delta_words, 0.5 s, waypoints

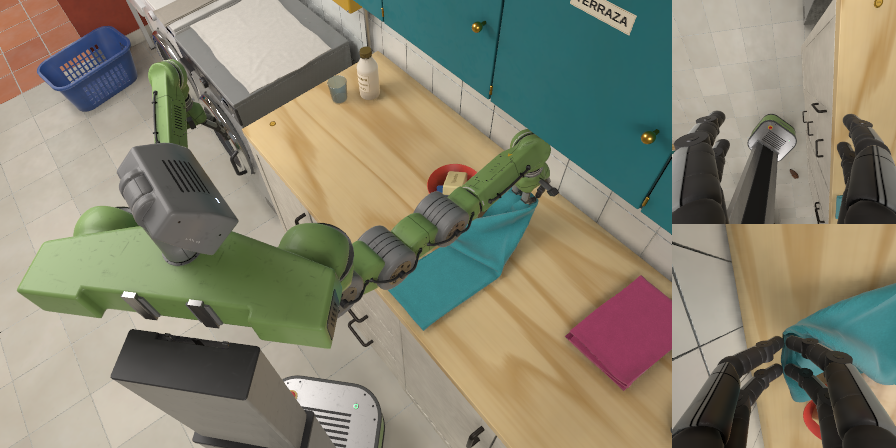R 384 1250 894, 21 96 18, -80 27 -54, 1, tips 19 -7 147, 18 10 147, -18 7 148, -18 -9 148. L -550 1099 1058, 0 100 0, 90 0 44, 126, tips 18 74 147, 18 -74 147, -18 -74 147, -18 74 147. Camera 1395, -11 83 55, 99 14 0

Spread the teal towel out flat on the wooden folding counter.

R left 1 near 1 tipaway 0 close 1t500509496i500486495m500486494r500514493 L right 0 tipaway 0
